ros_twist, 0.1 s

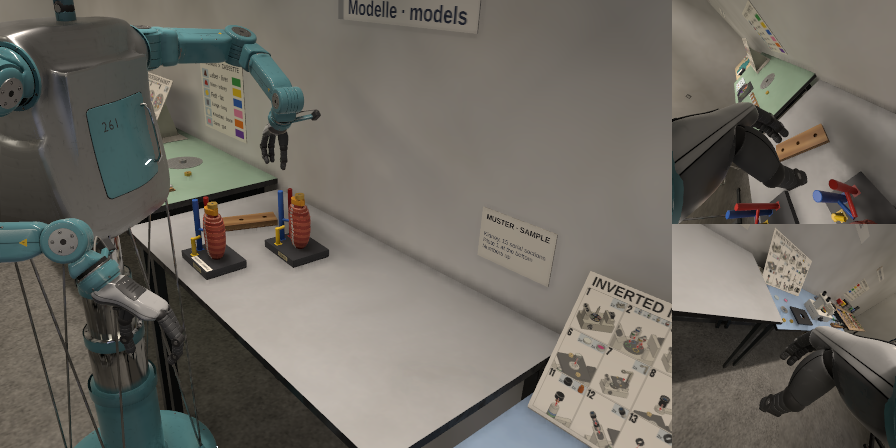R 367 -370 176, 1 0 -100, 100 0 1, 65, tips 15 7 125, 21 87 126, 4 87 125. L 301 428 246, 1 0 -100, 75 -66 0, 59, tips 15 -10 125, 21 -84 126, 4 -84 126. Base. Camera 851 -1048 750, -22 89 -41, 97 25 0

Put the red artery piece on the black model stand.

right_twist: {linear: {x: 0.000, y: 0.000, z: 0.000}, angular: {x: 0.00, y: 0.00, z: 0.00}}
right_gripper: {position: 0.065}
right_thumb: {thumb_x: 0.000, thumb_y: 0.000, thumb_z: 0.000}
right_index: {index_x: 0.000, index_y: 0.000, index_z: 0.000}
right_middle: {middle_x: 0.000, middle_y: 0.000, middle_z: 0.000}
left_twist: {linear: {x: -0.172, y: 0.056, z: 0.046}, angular: {x: 0.00, y: 0.02, z: 0.11}}
left_gripper: {position: 0.067}
left_thumb: {thumb_x: -0.002, thumb_y: 0.021, thumb_z: 0.000}
left_index: {index_x: 0.000, index_y: -0.022, index_z: 0.000}
left_middle: {middle_x: 0.000, middle_y: -0.022, middle_z: 0.000}
cmd_vel: {linear: {x: 0.000, y: 0.000}, angular: {z: 0.00}}
